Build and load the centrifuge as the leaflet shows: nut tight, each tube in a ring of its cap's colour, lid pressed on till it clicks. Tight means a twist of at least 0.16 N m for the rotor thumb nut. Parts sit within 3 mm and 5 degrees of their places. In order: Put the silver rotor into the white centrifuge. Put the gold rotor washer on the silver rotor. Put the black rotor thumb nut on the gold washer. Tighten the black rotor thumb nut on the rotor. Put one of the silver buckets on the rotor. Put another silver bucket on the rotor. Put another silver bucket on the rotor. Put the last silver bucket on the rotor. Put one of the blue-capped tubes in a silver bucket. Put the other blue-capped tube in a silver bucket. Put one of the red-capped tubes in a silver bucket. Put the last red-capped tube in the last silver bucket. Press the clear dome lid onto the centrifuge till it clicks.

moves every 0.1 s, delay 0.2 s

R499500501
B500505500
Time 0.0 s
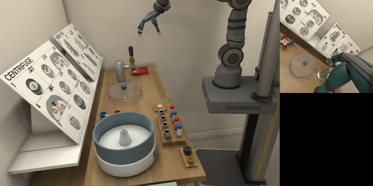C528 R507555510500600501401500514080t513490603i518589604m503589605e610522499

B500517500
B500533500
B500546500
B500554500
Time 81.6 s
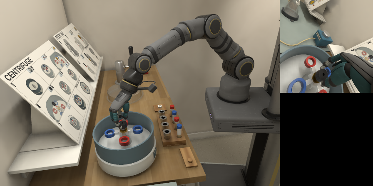C528 R476604390499600500420499440010t503523605i521554606m506538558e561540449

Rt509509498i495491498
Rt505500500i497501500
Rt502497500i498503500
Rt501495500i500505500
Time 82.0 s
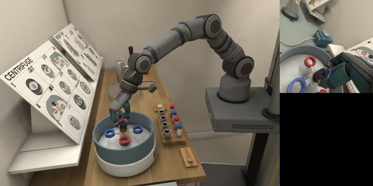C528 R476604390499600500420500440014t511520605i513556606m506538558e561540449

Rt499497500i503503500
R500500501t493499500i508501500
Rt487504500i513496500
Rt486507499i514493500
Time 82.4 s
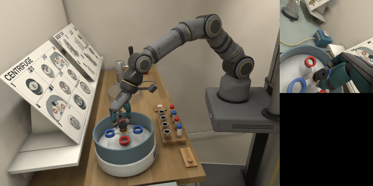C528 R476604390499600500420500440020t511516605i514560606m506538558e561540449

Rt491508499i508492500
Rt499509500i500492499
Rt506510500i495490498
Rt508511500i493490497
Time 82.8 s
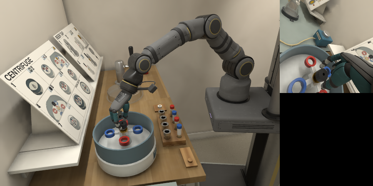C528 R476604390499600501420500440010t496523605i529553606m506538558e561540449

Rt508506500i495493498
Rt508505500
Rt510505500i495494498
Rt510505499i494494497
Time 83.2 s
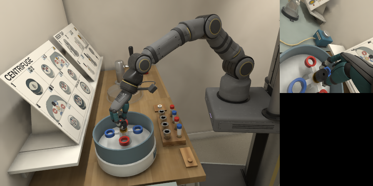C528 R476604390499600500420499440005t499526605i525551606m506538558e561540449

Rt511505499i493494497
Rt511506498i493493497
Rt511507498i494493497
Rt510509498i495492498
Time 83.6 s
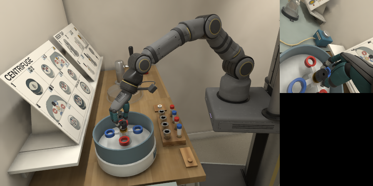C528 R476604390499600500420500440011t504523605i520554606m506538558e561540449

Ri496491498
Rt503499500i497502500
Rt502496500i499505500
Rt500496500i501505500
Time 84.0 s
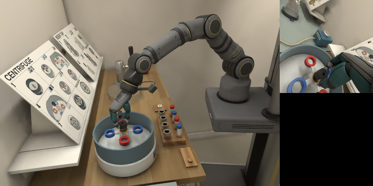C528 R476604390499600501420500440014t511520605i513556606m506538558e561540449

Rt495498500i505502500
Rt488502500i511498500
Rt485506500i514494500
Rt489508499i511493500
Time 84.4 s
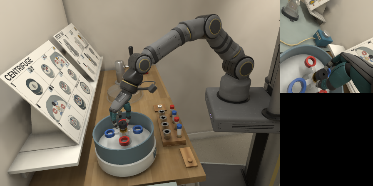C528 R476604390499600500420500440020t509516605i516560606m506538558e561540449

Rt496509499i504492499
Rt504510500i497490498
Rt508511500i494489497
Rt509506500i494492498
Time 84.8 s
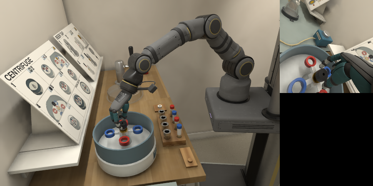C528 R476604390499600501420500440007t497525605i528552605m506538558e561540449

Ri495493498
Rt509504500i494494498
Rt509505500i494494498
Rt510505499i493494497
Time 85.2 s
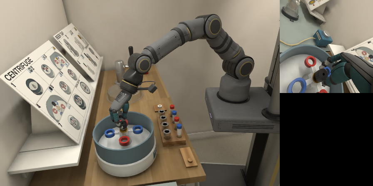C528 R476604390499600500420499440006t500526605i526551606m506538558e561540449

Rt510506498i493494497
Rt511507498i494493497
Rt510508498i494492498
Rt509509498
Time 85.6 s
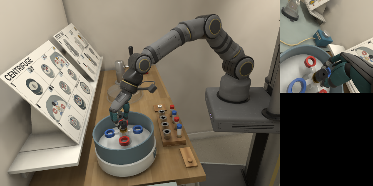C528 R476604390499600500420500440011t505522605i519555606m506538558e561540449

Rt504499500i497501500
Rt502497500i499504500
Rt501496500i500505500
Rt497497500i503503500
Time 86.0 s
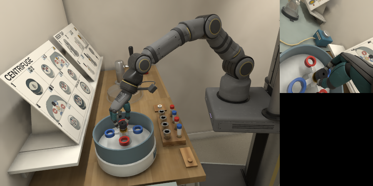C528 R476604390499600500420499440015t511519605i513557606m506538558e561540449

Rt491500500i509500500
Rt486504500i513495500
Rt487507499i513493500
Rt493509499i507492499
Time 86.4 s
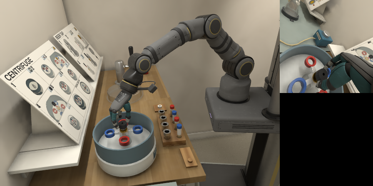C528 R476604390499600501420500440019t506517605i519560606m506538558e561540449

Rt501510500i500491499
Rt506511500i494490498
Rt508510500i494490498
Rt508506501i494493498
